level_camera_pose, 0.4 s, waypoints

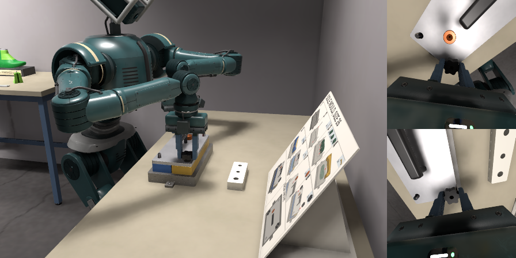R -24 397 931, 0 100 0, 97 0 -24, 33. L -56 398 1160, 0 100 0, -95 0 -30, 33. Base. Camera 484, -1 33 95, 100 2 0
R494599483500600500597500476033 L486599540500600500405500470033 B500500500

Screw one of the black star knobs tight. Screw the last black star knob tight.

R494599482501600500543500410022 L486599540500600500417500555022
